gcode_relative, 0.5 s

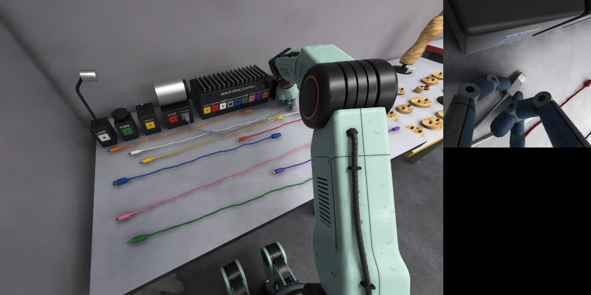R 602 -357 20, 18 -55 -82, -69 -66 30, 19, tips 0 -20 145, -18 -10 96, -11 7 146. Base. Camera 89 181 466, 62 -24 -75, -37 -93 0

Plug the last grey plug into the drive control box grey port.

G91 G1 X0.0 Y0.0 Z0.0 A0.0 B0.0 C0.0 S17.5
